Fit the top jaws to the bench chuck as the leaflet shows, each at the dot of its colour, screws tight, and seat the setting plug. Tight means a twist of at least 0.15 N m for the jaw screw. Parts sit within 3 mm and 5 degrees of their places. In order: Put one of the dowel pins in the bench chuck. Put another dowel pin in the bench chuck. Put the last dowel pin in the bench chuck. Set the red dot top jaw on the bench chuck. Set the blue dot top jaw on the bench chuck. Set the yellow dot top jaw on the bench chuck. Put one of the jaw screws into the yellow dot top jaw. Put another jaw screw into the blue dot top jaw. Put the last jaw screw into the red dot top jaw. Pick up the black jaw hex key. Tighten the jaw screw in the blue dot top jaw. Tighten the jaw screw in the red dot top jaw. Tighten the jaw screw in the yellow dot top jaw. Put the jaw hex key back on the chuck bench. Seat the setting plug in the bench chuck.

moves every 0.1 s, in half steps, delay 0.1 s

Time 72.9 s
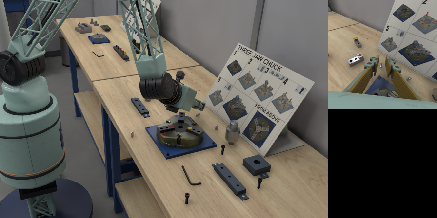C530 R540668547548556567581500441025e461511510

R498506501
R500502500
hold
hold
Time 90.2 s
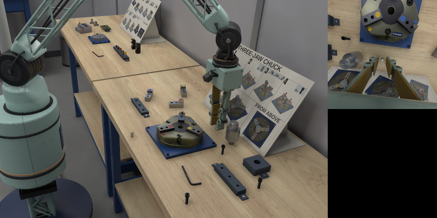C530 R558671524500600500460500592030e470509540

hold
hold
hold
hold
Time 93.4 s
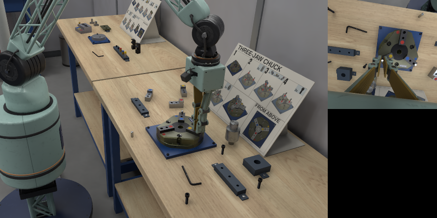C530 R537659498500600500460500591008e452498528

hold
R500504500500500500516
hold
hold
hold
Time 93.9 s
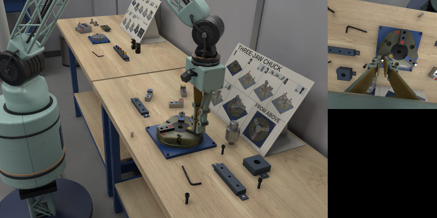C530 R537659498500600500460500591023e452498528

hold
R500500500
R500490500
R497474499
R479460504
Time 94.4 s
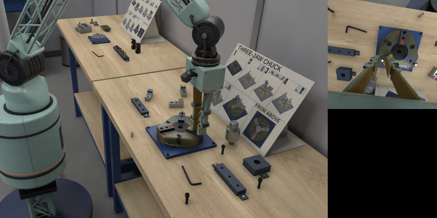C530 R537658498500600500460500591025e451497529

R448456509
R420466515500500500505
R405486518
R400506520
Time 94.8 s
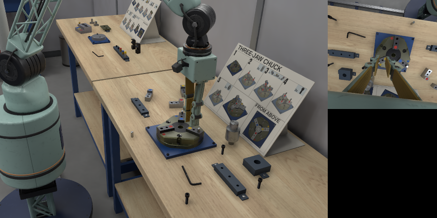C530 R525650500501600500460501592026e437489532

R397516520
R397518518
R397518518
R397520520
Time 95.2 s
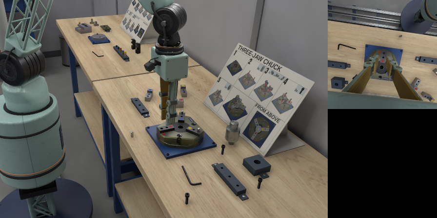C530 R504654503502600500460501591030e425483535

R400524520
R405532518
R413540516
R436542511
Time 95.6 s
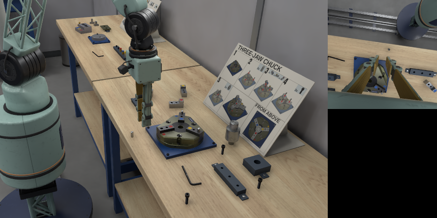C530 R483659507502600500460501592030e417480536

R467538506
R489528501
R498516501
R500506500
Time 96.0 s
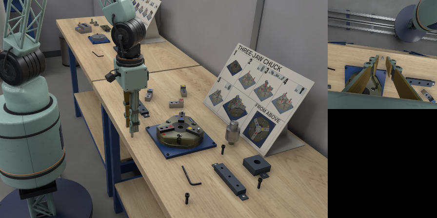C530 R477666508501600500460500591030e420481534

hold
hold
hold
R500506500
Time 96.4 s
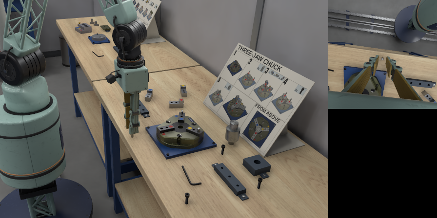C530 R477667508500600500460500591030e421481534

R500512500
R500518500
R498516501
R500512500
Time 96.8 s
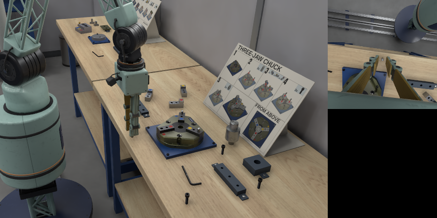C530 R477670509500600500460500591030e424483533

R500508500500500500470
hold
R500502500
hold
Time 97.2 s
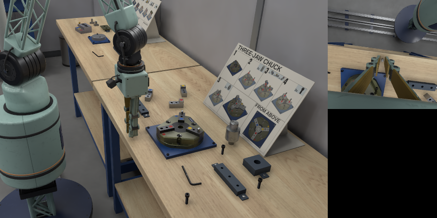C530 R477671509500600500460500591009e425483532

hold
hold
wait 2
R500484500
R506462499
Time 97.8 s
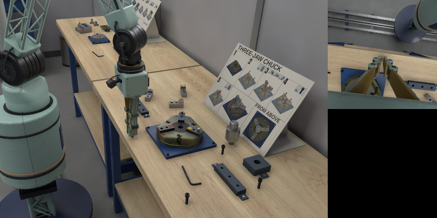C530 R477670508500600500460500591008e424483533

R524440494
R545430488
R569438482
R587452477
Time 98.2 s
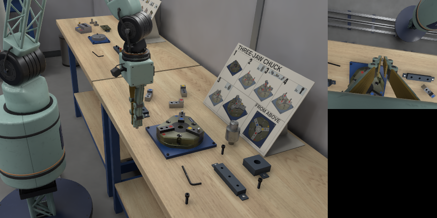C530 R485657506500600500460500591008e418480536

R594470473
R588480474
R563498483
R537512490
